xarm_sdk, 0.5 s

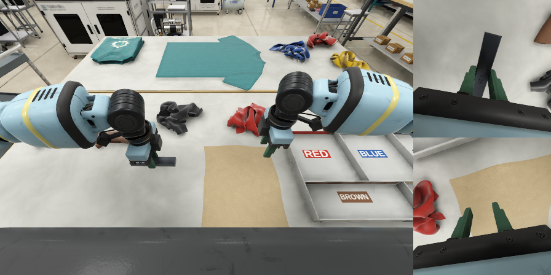R 453 -189 935, 0 1 -100, -100 2 0, 40. L 416 169 918, 0 1 -100, 100 -1 0, 25. Base. Head 0 52. Camera 162 0 1361, 61 0 -79, 0 -100 0
right.set_servo_cartesian([452.8, -189.4, 935.2, 179.8, 0.3, -91.3])
right.set_gripper_position(307)
left.set_servo_cartesian([416.3, 168.9, 917.6, 180.0, -0.4, 89.3])
left.set_gripper_position(192)
base.move(0.0, 0.0, 0.0)
head.move(0.0, 52.0)

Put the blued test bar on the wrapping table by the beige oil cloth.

right.set_servo_cartesian([452.2, -189.3, 935.5, 179.8, 0.3, -91.3])
left.set_servo_cartesian([415.7, 168.9, 919.0, 179.9, -0.4, 89.3])
left.set_gripper_position(0)
base.move(-0.3, -64.4, -0.1)
head.move(-0.1, 52.0)
